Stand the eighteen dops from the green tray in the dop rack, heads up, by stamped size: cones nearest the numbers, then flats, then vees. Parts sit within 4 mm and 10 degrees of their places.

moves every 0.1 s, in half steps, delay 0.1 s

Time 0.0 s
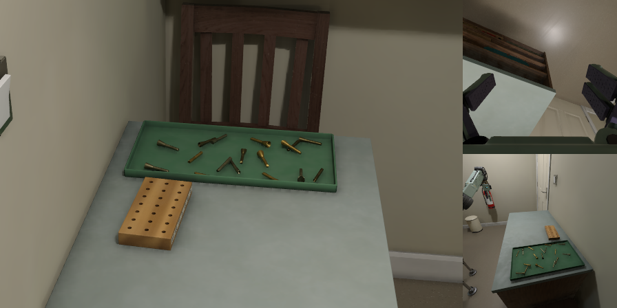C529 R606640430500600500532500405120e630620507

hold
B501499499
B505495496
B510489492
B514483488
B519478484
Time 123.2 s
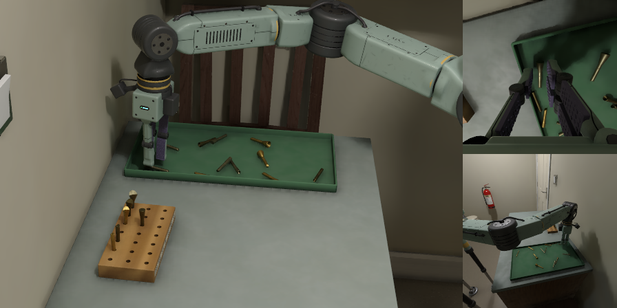C529 R469683588497600501530500595020e555626620

hold
hold
R500514502
R503526504
R503526504
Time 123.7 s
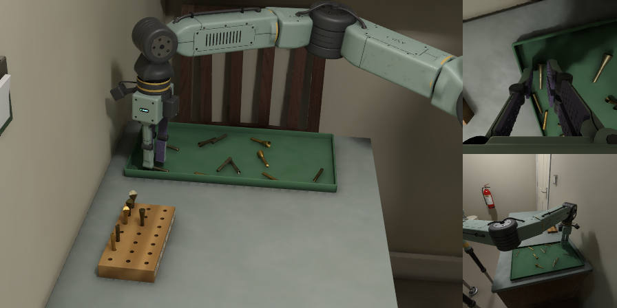C529 R469686588497600501530500595020e555628620

R500516502
hold
hold
R500502500500500500480
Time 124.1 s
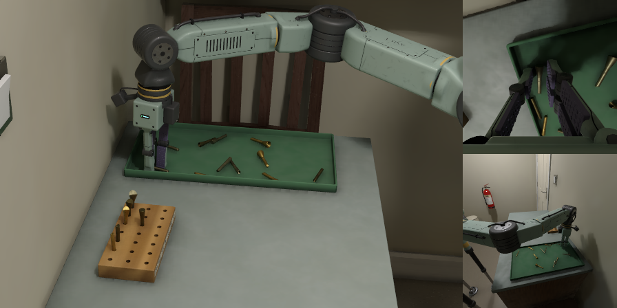C529 R469688589497600501530500595020e555629621

R500504500
hold
hold
hold
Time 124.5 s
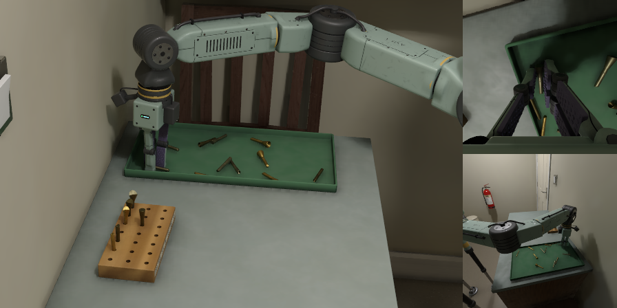C529 R469688589497600502530500595010e556629621

hold
hold
hold
hold
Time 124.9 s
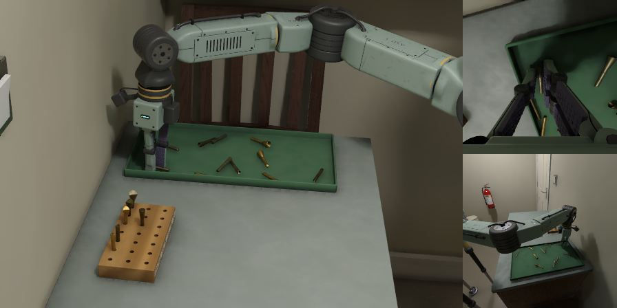C529 R469688589497600502530499595010e556629621

hold
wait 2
R500478500
R500450500500498500500e504470497
R503428493505496505500e506454497
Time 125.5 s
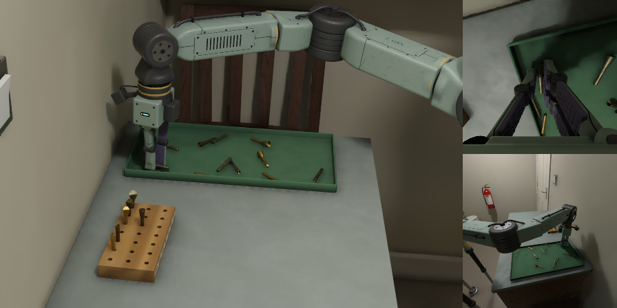C529 R469683589496600501530500595010e556626621

R505426483512496510500e510452498
R504442473519496517500e512454498
R498460466522496523500
R499474460525496526500
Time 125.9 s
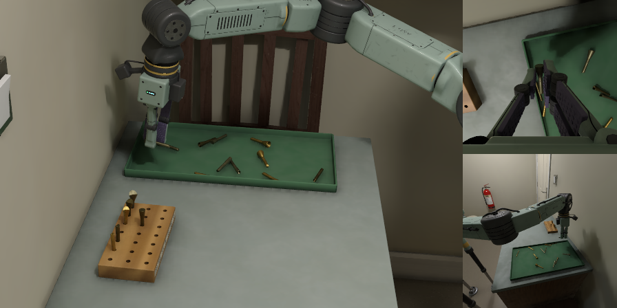C529 R470671584484598514528491596010e558616620

R503480457525498526500
R503488455525498526500
R502494453523496529500
R504498449521496529500e490496486
